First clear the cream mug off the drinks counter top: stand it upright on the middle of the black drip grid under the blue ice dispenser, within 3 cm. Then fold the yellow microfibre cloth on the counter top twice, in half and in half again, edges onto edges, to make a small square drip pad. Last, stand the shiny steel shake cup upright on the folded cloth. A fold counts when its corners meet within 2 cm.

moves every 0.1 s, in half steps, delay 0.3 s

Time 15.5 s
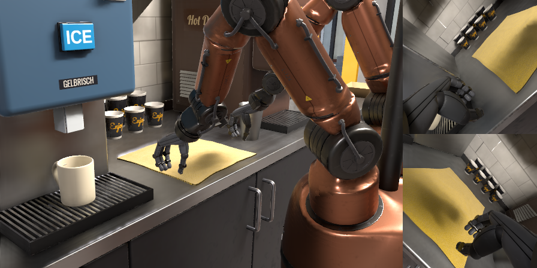C517 R532595556497600499423499563027t513519604i518559605m503560605r490560602e589487514 L486595490498600507580506441027t513481605i518441606m503440605r490440602e523495417

R511506509 L525516545
R503500503 L516512528
L509504513
R500500500 L504500505
hold
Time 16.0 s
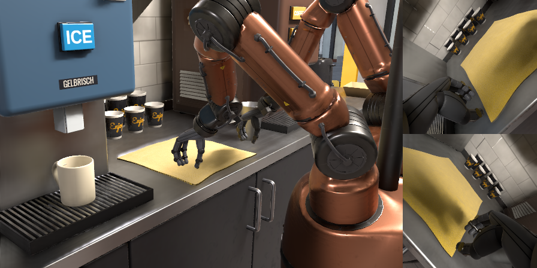C517 R539599564497600502421497561027t513519604i518559605m503560605r490560602e589489521 L495599507497600502580503439027t513481605i518441606m503440605r490440602e511503431

hold
R500512500 L502512499
R501526502 L501526502
R501532502 L500532503
R500530500 L501532502
R502524499 L502526499
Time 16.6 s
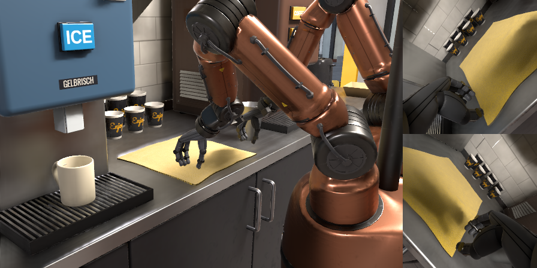C517 R539600564497600502421497561027t513519604i518559605m503560605r490560602e588489522 L496600508497600502579504439027t513481605i518441606m503440605r490440602e509505433

R503522500 L502522499
R502520499 L500520500
R500518500 L500518500
L500510500
hold
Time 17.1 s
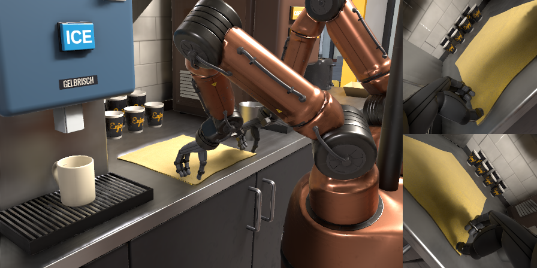C517 R539609564498600502421497561027t513519604i518559605m503560605r490560602e580495524 L496609509497600502579504439027t513481605i518441606m503440605r490440602e502512436

hold
Ri500501500 Lt500501500
Rm500501500
R500506500t500499500
Li500499500
hold
Ri500501501 Lm500499500
R500504500t500499501 Lt501501500
Ri500500501r500496500 Li500500499r500504500
R498506501t501512497i500493498m500496499r500494500 L498506501t501490498i500506499m500503499r500506500
